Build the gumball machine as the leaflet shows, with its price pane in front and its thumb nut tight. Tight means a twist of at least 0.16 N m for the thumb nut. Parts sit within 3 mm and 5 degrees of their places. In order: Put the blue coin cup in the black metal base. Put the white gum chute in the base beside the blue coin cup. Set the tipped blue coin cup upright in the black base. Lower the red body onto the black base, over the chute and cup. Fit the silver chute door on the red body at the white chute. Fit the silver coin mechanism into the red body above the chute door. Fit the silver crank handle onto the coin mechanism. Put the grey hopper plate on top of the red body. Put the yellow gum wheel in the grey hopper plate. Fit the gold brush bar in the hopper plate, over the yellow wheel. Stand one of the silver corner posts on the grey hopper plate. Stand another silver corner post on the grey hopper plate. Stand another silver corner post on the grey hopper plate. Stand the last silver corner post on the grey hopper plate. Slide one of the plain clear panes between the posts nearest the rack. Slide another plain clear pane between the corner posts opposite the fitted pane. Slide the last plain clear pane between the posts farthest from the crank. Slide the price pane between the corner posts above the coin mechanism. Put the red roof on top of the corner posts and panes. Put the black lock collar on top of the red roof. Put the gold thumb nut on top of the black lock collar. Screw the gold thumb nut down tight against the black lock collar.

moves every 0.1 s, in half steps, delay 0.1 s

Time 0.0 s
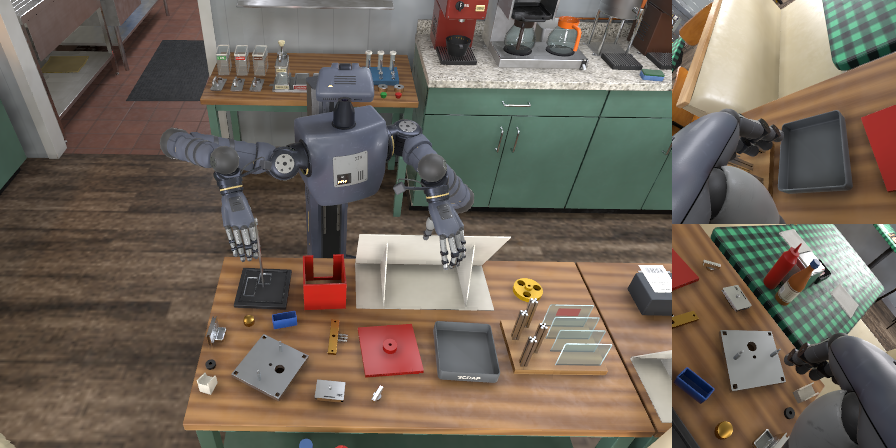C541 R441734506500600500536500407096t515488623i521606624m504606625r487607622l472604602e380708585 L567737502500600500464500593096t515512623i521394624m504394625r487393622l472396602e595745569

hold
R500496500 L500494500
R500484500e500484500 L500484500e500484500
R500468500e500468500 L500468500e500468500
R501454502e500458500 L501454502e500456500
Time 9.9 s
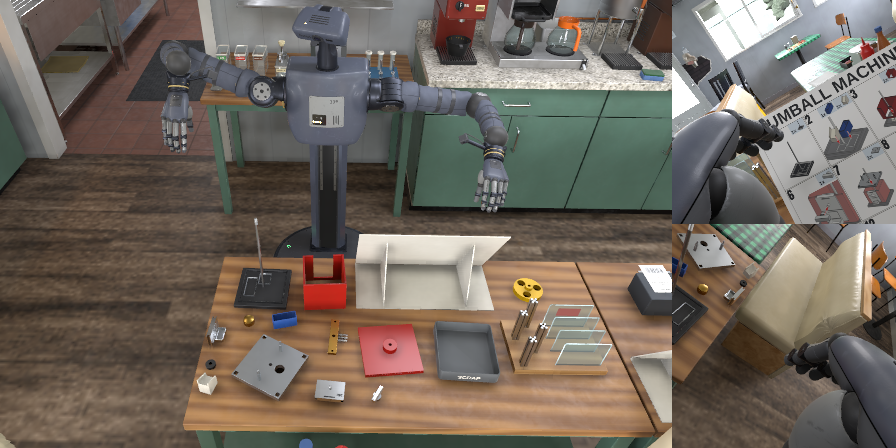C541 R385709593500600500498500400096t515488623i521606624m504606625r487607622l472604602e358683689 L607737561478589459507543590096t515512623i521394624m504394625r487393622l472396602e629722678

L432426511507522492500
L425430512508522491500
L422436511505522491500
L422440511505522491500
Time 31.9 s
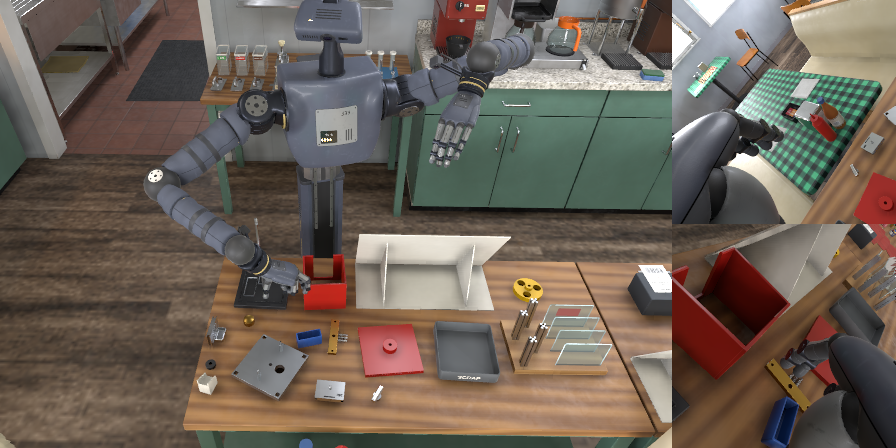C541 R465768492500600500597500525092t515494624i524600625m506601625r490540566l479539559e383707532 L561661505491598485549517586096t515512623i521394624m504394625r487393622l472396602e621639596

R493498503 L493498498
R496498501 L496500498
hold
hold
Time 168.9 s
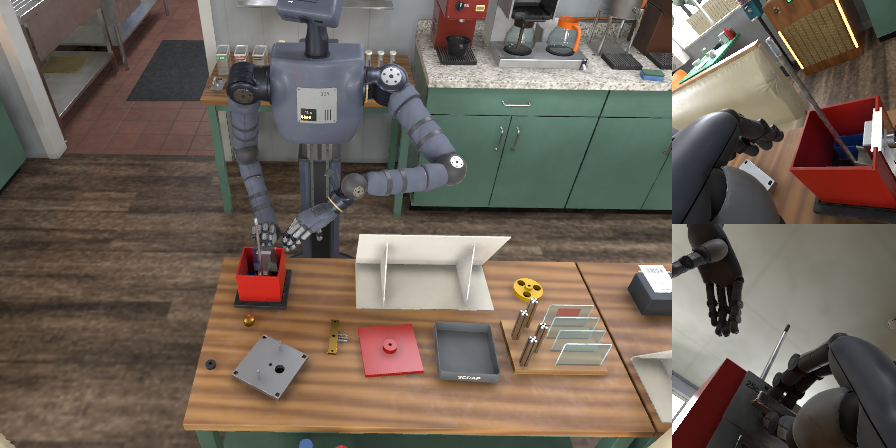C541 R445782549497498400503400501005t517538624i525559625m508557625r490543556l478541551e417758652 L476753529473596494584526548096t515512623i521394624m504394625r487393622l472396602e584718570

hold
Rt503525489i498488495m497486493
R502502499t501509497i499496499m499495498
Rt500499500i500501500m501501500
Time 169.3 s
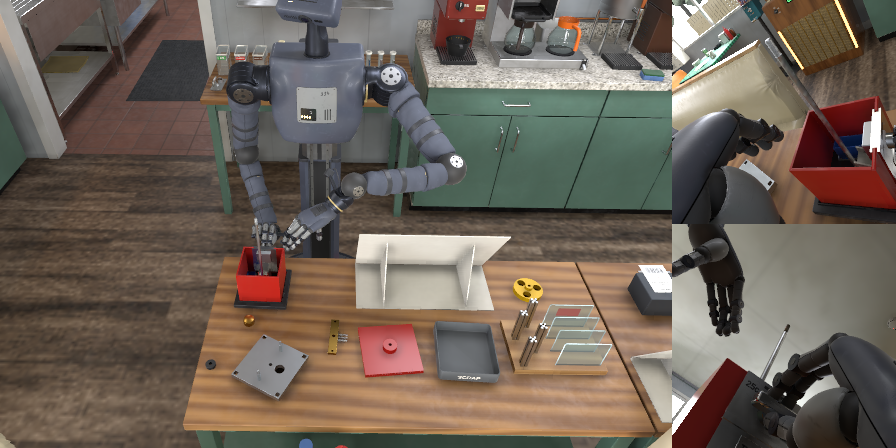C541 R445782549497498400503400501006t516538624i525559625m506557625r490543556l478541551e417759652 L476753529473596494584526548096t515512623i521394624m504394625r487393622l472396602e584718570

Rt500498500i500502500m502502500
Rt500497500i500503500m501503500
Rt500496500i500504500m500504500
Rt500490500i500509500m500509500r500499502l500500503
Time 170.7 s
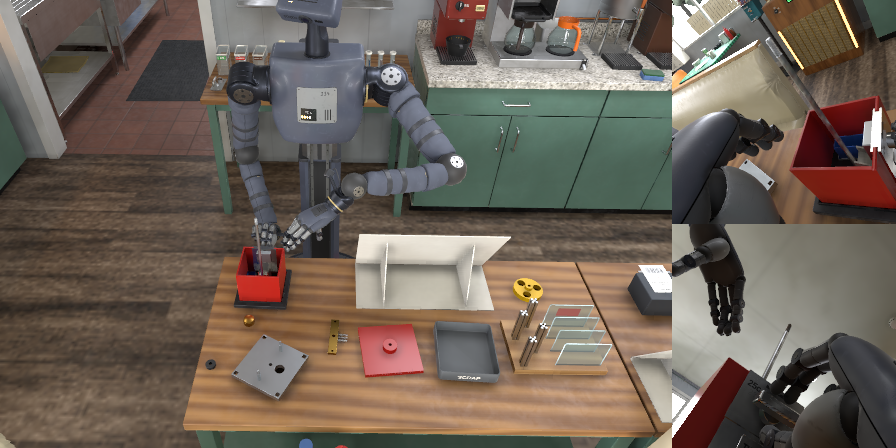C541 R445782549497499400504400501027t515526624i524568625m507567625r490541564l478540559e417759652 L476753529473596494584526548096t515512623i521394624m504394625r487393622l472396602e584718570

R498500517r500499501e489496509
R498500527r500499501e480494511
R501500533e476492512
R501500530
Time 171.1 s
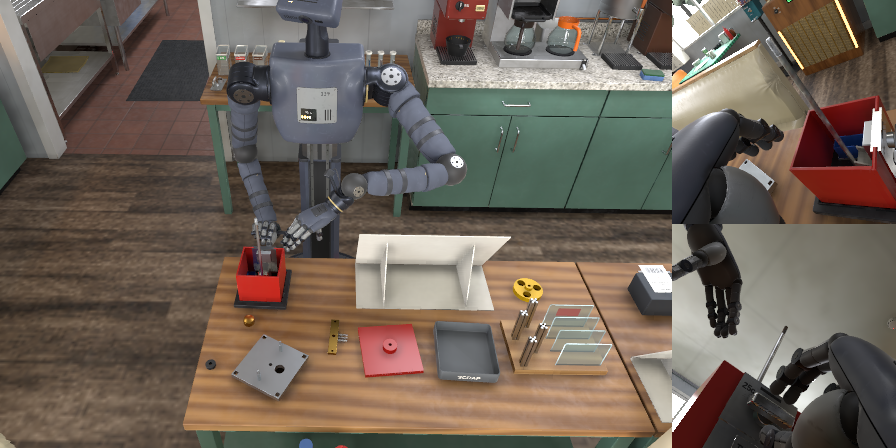C541 R445782554497499400504400501027t515526624i524568625m507567625r490540566l478540559e414757654 L476753529473596494584526548096t515512623i521394624m504394625r487393622l472396602e584718570

R501500520
R500500510
hold
hold
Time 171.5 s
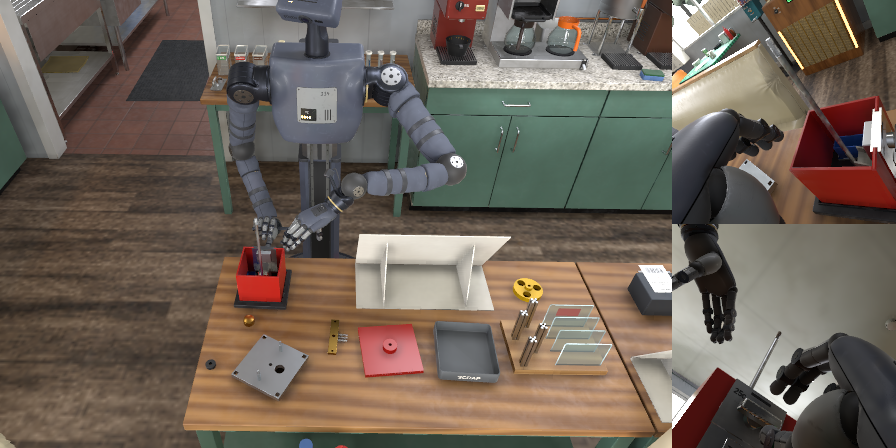C541 R445782557497499400504400501027t515526624i524568625m507567625r490540566l478540559e413757656 L476753529473596494584526548096t515512623i521394624m504394625r487393622l472396602e584718570

R500498500
R500488500e499490498 L500490500e502486499
R500474500e499474498 L500474500e502470499
R500460500e500462500 L500458500e500460500
R500452500e498456504 L500452503e499456498
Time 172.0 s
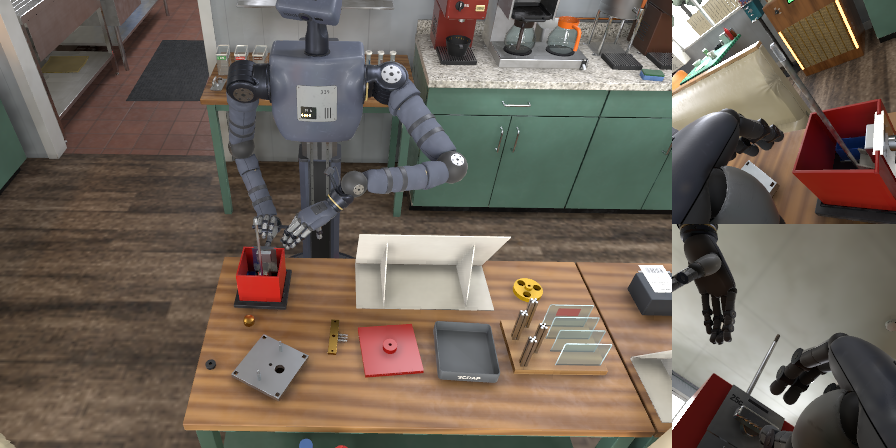C541 R445778557497499400504400501027t515526624i524568625m507567625r490540566l478540559e413751656 L476749529473596494584526548096t515512623i521394624m504394625r487393622l472396602e585713569

R500450500e498456504 L498450501e500456497
R500458500e498458501 L500458500e500458500
R500470500e502462493 L500470500e500464503
L502488499
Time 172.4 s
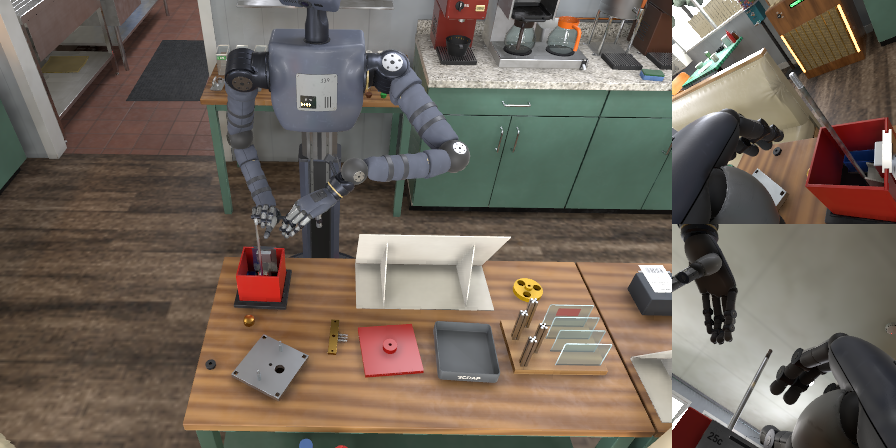C541 R445768557497499400504400501027t515526624i524568625m507567625r490540566l478540559e413742656 L476739529473596494584526548096t515512623i521394624m504394625r487393622l472396602e585703569

hold
hold
hold
hold
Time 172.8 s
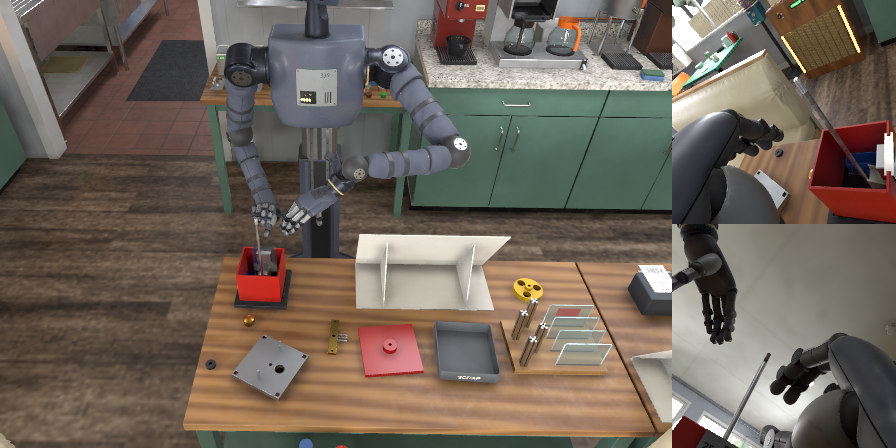C541 R445767557497499400504400501027t515526624i524568625m507567625r490540566l479540559e413742656 L476739529473596494584526548096t515512623i521394624m504394625r487393622l472396602e585703569

hold
Li499500500m500507500r500502500
Li497500500m500533494r500520501l501508504
Li495500500m501556473r501552487l503537506
Li495500500m502552456r502563458l507561486
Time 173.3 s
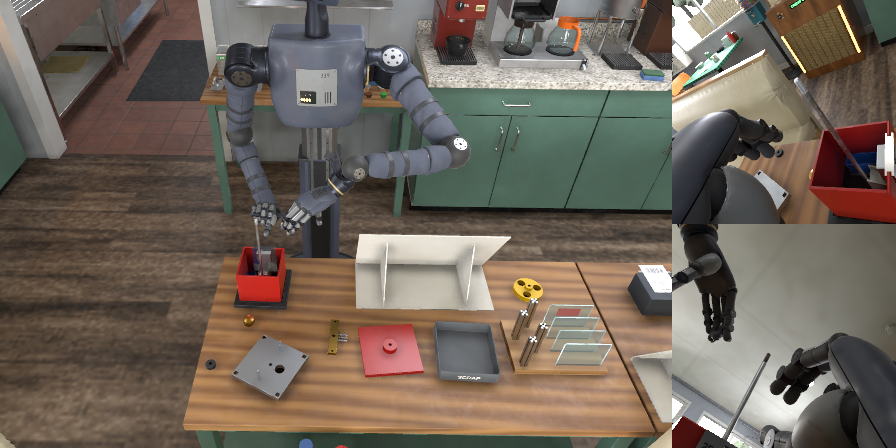C541 R445767557497499400504400501027t515526624i524568625m507567625r490540566l479540559e413742656 L476738529473596494584526548087t515512623i518394624m504427619r488416622l473407607e585703569

Lm502529460r502544447l507556457
Lm501509477r502516459l505528452
Lm501503492r501502485l501504471
Lm500501494r500500498l500499493
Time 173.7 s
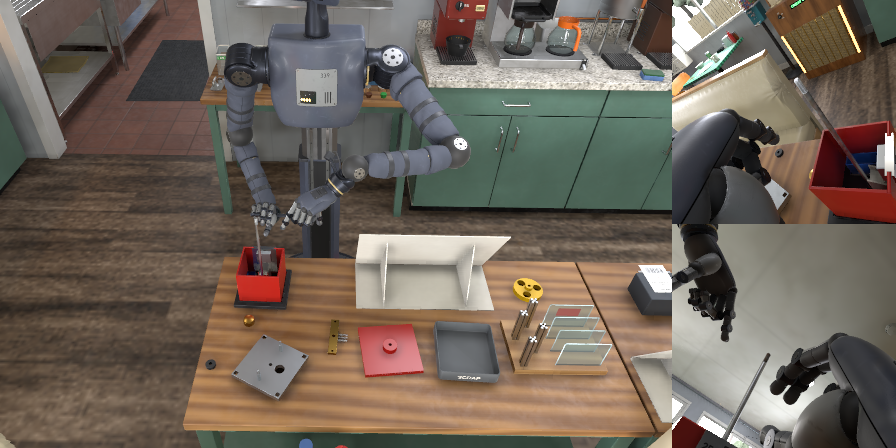C541 R445767557497499400504400501027t515526624i524568625m507567625r490540566l478540559e413742656 L476738529473596494584526548072t515512623i515395624m506457578r490460569l479461562e585703569

Lm500500496r500500498l500500498
Lr500500498l500500498
Lr500500498l500500498
Lr500500498
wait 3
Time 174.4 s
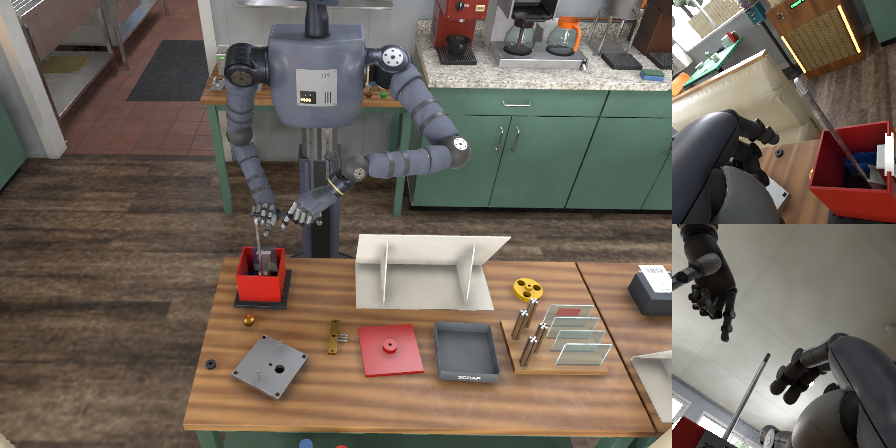C541 R445767557497499400504400501027t515526624i524568625m507567625r490540566l479540559e413742656 L476738529473596494584526548072t515512623i515395624m506457575r490460566l479461560e585703569

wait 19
R489492499 L513486500502502499500t500496501i500510502
R475486497500496500500 L528470500500502497500t500488502i500517502
R459480497500492500500 L547456501499504496500t500489501i500516501
R448472496500492500500 L562450501499504493500t500487500i500511500
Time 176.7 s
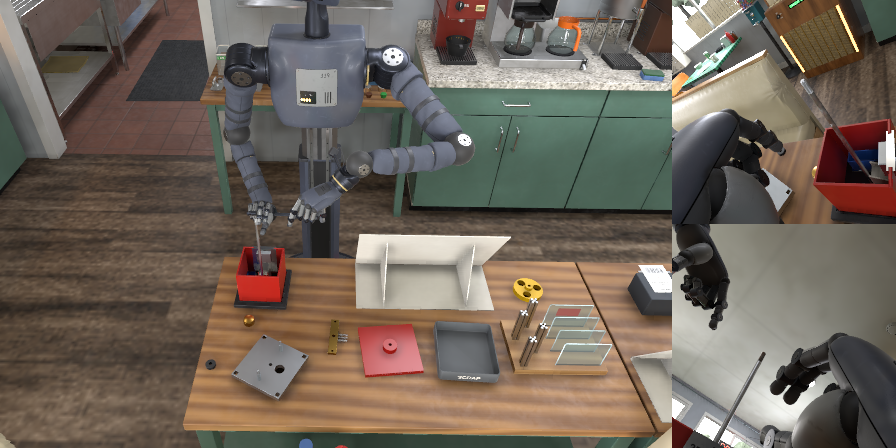C541 R440764557500499400503400501027t515526624i524568625m507567625r490540566l479540559e408740657 L482733529475597495585525547055t515503625i515410626m506457575r490460566l479461560e589698570

R443468497500492500500 L573452498499504493500t500490500i500511500
R445470498500492500500 L581460499499506493500t500489500i500506500
R448472498498490501500 L586472498499506493500t500488500i500505500
R450474499500490500500 L586482498501506494500t500499500i500501500
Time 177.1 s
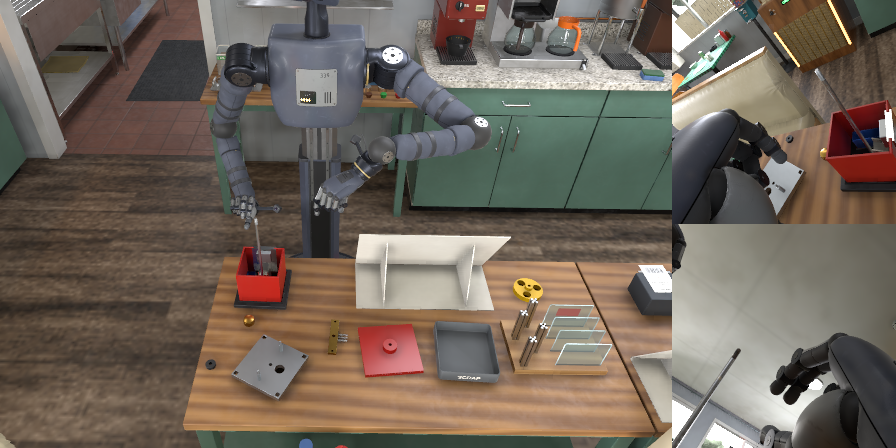C541 R428758556507499400504400501027t515526624i524568625m507567625r490540566l479540559e396735659 L500724529480598494588520543037t515490625i515419626m506457575r490460566l479461560e601689577

R446470500499492498500 L587486497501506494500t500492500i501511499m500500498r500499499l500499499
R443468499500492500500 L589486496499506493500t500499500i500503500m500500499r500499500
R442468498500492500500 L590490494499506493500t500497500m500500501
R445470498500492500500 L587496494501506494500t500499499m500500501l500500501
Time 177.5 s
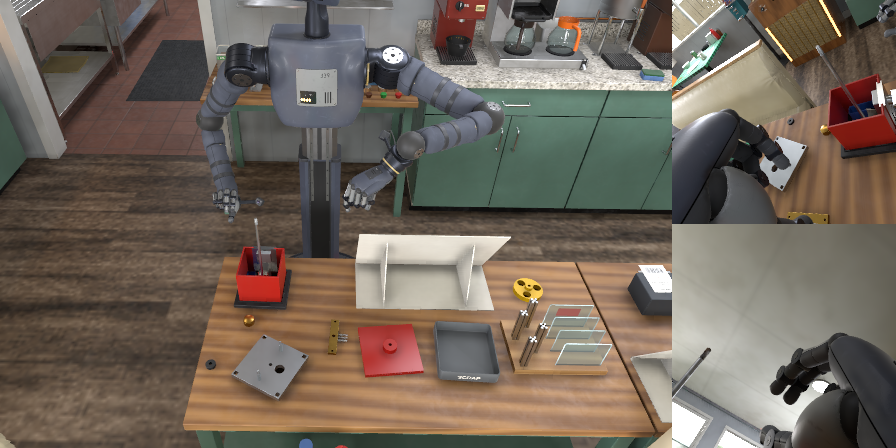C541 R416751556513499401504400501027t515526624i524568625m507567625r490540566l479540559e384728660 L520721528484599494591517539031t515486625i515424625m506457574r490460566l479460559e610683588

R455478498500494500500e460472491 L572500494501504494500t500499500e523478535
R469486497499496498500 L552502494t500499500
R483494498499498498500 L527502496500502497500
hold
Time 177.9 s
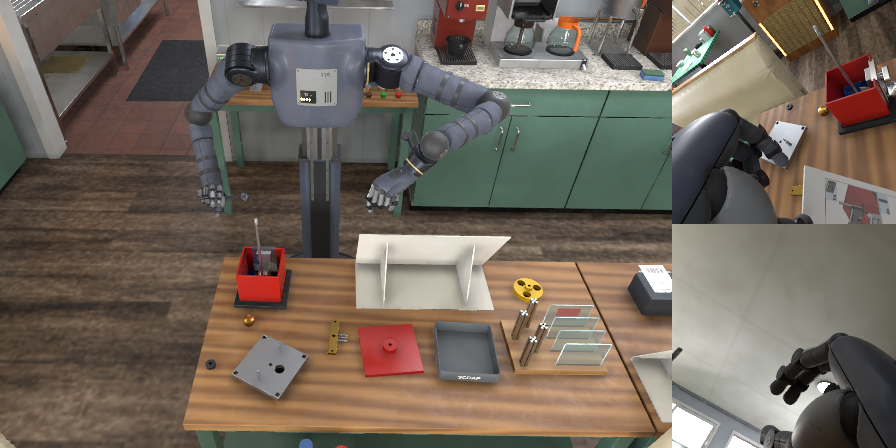C541 R409747556517499402503400502027t515526624i524568625m507567625r490540566l479540559e378723659 L532721527487599495592514537030t515485624i515423626m506457574r490459566l478461560e614680594

L500500500
hold
B501500500
R500500500 B509500500
B524500500
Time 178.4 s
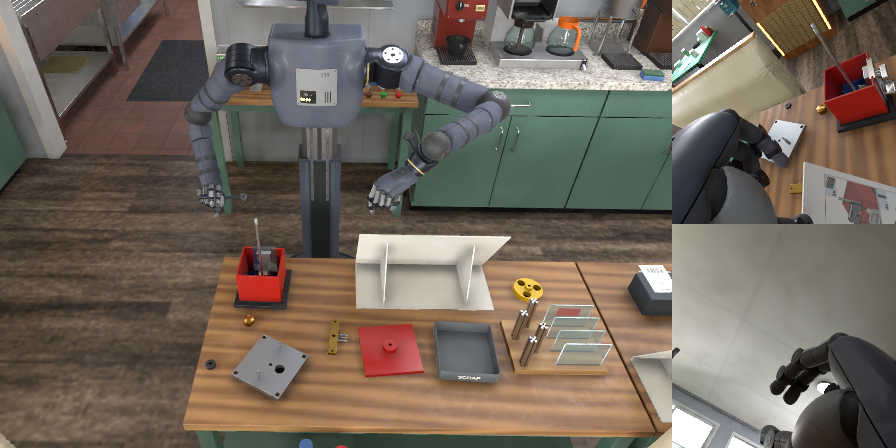C541 R409747555517499401503400502027t515526624i524568625m507567625r490540566l479540559e378723657 L532721526487599495592514537030t515484624i515423626m506457574r490459566l478461560e614680592

B539500500
B548500500
B551500500
B549500500
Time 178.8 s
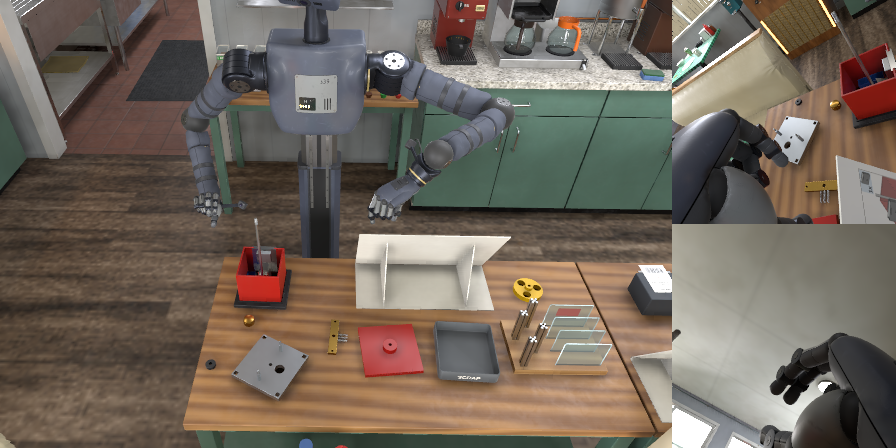C541 R409747537517499401503400502027t515526624i524568625m507567625r490540566l479540559e378723638 L532721508487599495592514537030t515484624i515423626m506457574r490459566l478461560e614680573

B539500500
B524500500
B510500498
B502500492
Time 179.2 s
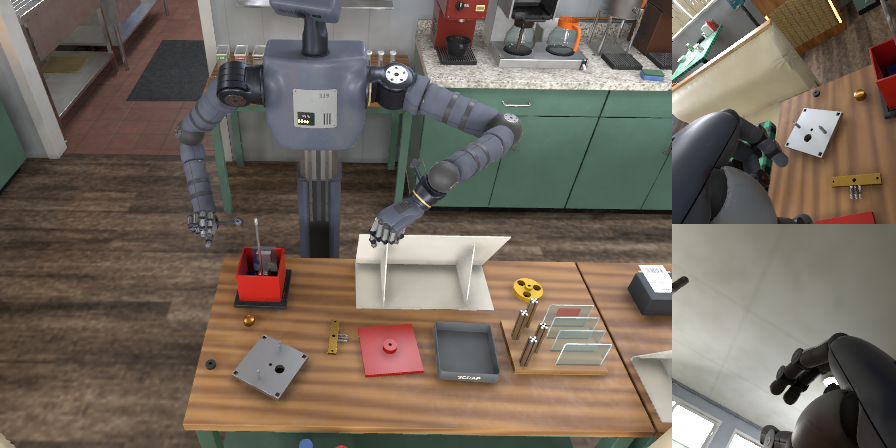C541 R409748522517499401503400501027t515526624i524568625m507567625r490540566l479540559e378723626 L532722493487599496592514537030t515484624i515423626m506457574r490459566l478461560e614680560

B502500480
B505500467
R496502495 L497502493500500500500 B507500455
B508500446
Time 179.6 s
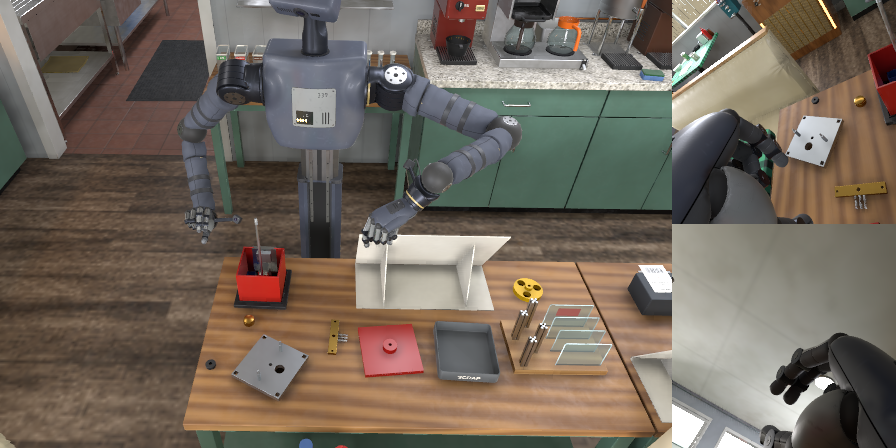C541 R402747528510498400503400502027t515526624i524568625m507567625r490540566l479540559e380723634 L523721490487599496594514530030t515484624i515423626m506457574r490459566l478461560e609680547

B510499438
L498498504 B511499431
B511499427
R498500501 B511499426
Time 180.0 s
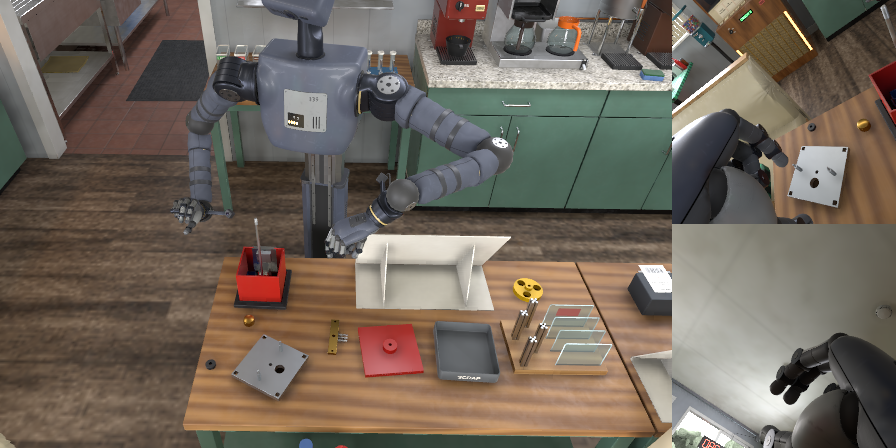C541 R386747541490499401503400501027t515526624i524568625m507567625r490540566l479540559e386723651 L497721479486599498598514511030t515484624i515423626m506457574r490459566l478461560e592680518

B512499426
B512499428
B511499432
B509499439
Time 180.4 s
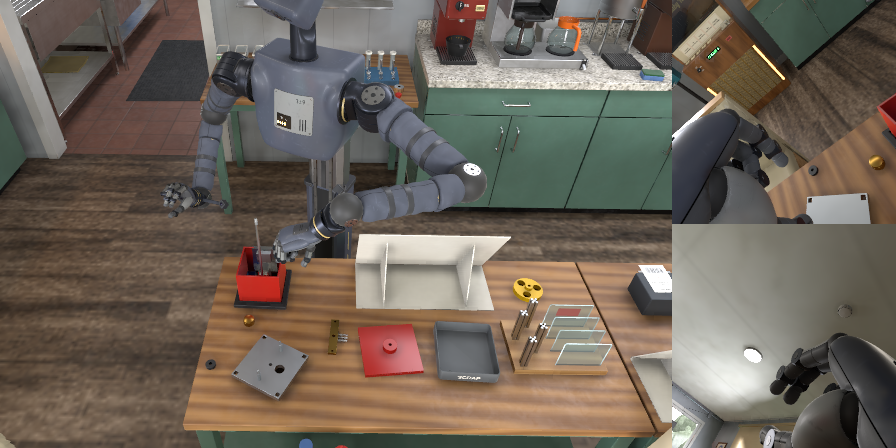C541 R372747559468499405503400500027t515526624i524568625m507567625r490540566l479540559e396723666 L466721475486599502598514488030t515484624i515423626m506457574r490459566l478461560e567680491

B508499447
R503500500 B507499457
L503500500 B505500468
B503500481
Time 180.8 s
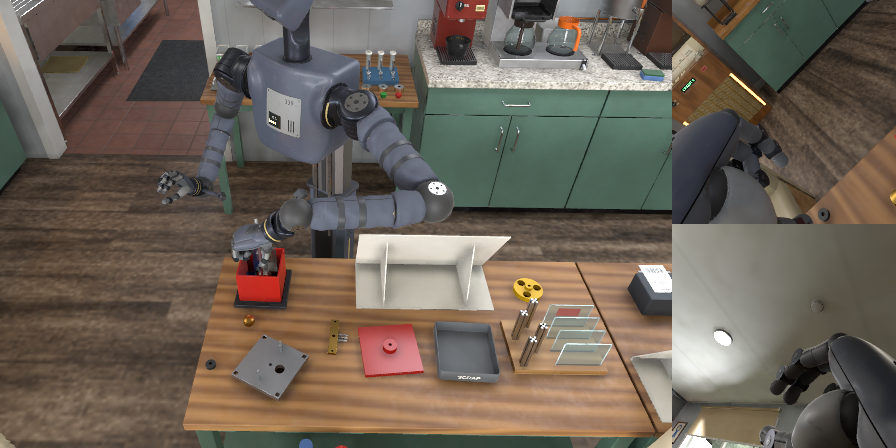C541 R365747574454499411503400500027t515526624i524568625m507567625r490540566l479540559e404723675 L444721476487599504595514473030t515484624i515423626m506457574r490459566l478461560e550680478

R502498499 B501500492
R502498499 L506500501
hold
hold
